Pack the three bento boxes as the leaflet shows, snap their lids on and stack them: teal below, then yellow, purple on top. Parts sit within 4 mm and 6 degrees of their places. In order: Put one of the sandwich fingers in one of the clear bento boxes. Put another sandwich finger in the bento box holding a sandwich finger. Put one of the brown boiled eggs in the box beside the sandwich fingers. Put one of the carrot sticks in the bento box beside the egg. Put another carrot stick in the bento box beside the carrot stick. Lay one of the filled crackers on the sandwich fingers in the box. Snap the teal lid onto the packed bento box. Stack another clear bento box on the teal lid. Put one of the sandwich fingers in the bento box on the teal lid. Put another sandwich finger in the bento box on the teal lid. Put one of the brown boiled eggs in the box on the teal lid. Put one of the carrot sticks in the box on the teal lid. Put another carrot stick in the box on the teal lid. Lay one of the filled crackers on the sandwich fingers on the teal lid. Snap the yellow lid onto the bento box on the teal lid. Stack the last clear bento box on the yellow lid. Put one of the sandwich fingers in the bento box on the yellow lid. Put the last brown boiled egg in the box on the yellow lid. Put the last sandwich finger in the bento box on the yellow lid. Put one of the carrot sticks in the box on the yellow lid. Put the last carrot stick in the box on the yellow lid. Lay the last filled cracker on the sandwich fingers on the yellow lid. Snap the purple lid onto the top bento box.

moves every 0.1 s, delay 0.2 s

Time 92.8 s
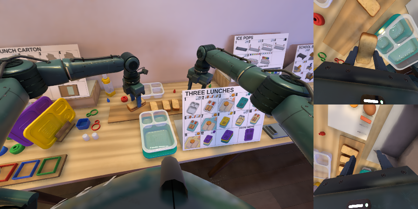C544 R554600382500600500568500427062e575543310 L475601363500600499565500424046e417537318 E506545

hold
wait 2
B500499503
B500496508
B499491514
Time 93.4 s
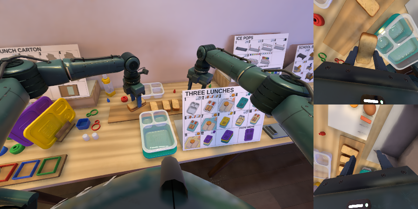C544 R554600382500600500568500427062e575543310 L475601363500600500565500424046e417537317 E506545

B499487519
B500485525
B500482530
B500479535
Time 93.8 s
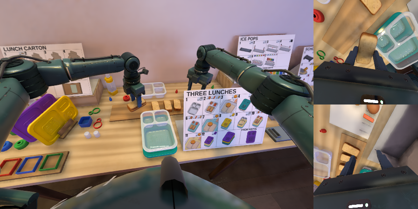C544 R554600382500600500568500427062e575543311 L475601363500600500565500424046e416537317 E506545

B500476539
B500473543
B500470547
B500469551
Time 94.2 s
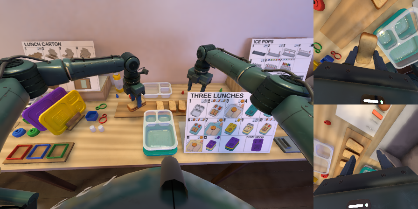C544 R554600382500600499568499427062e575543311 L475601363500600500565500424046e417537316 E506545

B500467554
B501466556
B501464559
B501463560
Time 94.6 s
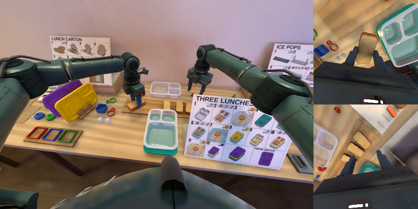C544 R554600382500600499568499427062e575543311 L475601363500600500565500424046e417537315 E506545

B500462561
B500461563
B501462561
B501462562
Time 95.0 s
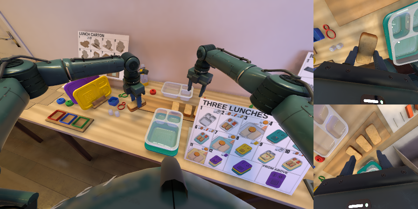C544 R554600382500600499568499427062e575543311 L475601363500600500565500424046e417537315 E506545

B501463561
B501463560
B500464558
B500466555
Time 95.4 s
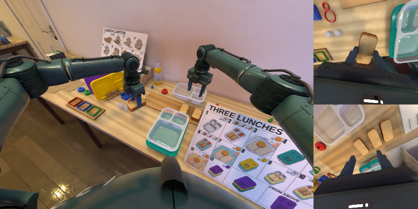C544 R554600382500600499568499427062e575543311 L475601363500600500565500424046e417537315 E506545

B500468552
B500470549
B500472546
B500475540
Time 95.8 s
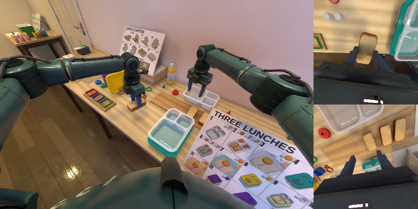C544 R554600382500600499568499427062e575543311 L475601363500600500565500424046e417537316 E506545

B500478536
B500481532
L500500500 B500484527
B500486522
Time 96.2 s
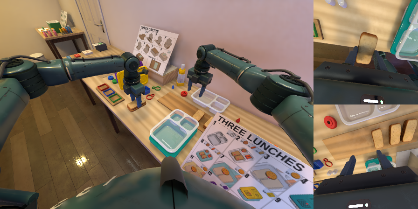C544 R554600382500600499568499427062e575543310 L475601363500600500565500424046e416537317 E506545

B500490516
B500494510
B500497505
hold
